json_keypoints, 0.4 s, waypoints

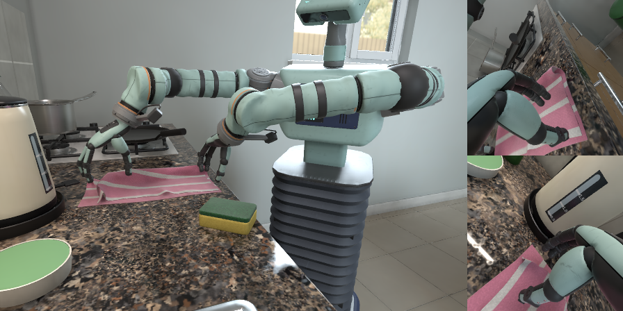R 613 -368 61, -4 3 -100, 77 -64 -5, 61, tips 13 3 105, 18 77 105, 4 77 105. L 454 -211 41, 9 -20 -98, 49 86 -13, 46, tips 13 -10 105, 18 -68 105, 3 -68 106. Camera 1005 99 266, -87 -40 -28, -42 91 2
{"right": {"points": [617.3, -371.3, 180.5, 581.3, -341.8, 62.6, 644.0, -393.6, 58.6], "thumb": [12.8, 2.6, 104.6], "index": [17.9, 76.6, 105.4], "middle": [3.6, 76.5, 105.3]}, "left": {"points": [442.6, -186.9, 158.0, 469.6, -182.8, 36.6, 437.7, -239.5, 45.4], "thumb": [13.0, -9.7, 104.6], "index": [18.1, -67.8, 105.2], "middle": [3.5, -68.1, 105.6]}}

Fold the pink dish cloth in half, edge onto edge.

{"right": {"points": [621.4, -376.1, 169.4, 569.6, -340.6, 55.9, 650.9, -395.2, 44.5], "thumb": [12.8, -6.4, 104.4], "index": [17.9, 85.6, 105.4], "middle": [3.1, 85.3, 105.1]}, "left": {"points": [435.0, -206.5, 137.5, 466.3, -193.4, 17.8, 434.5, -250.7, 21.3], "thumb": [12.8, -9.6, 104.6], "index": [18.1, -68.0, 105.2], "middle": [3.5, -68.2, 105.6]}}
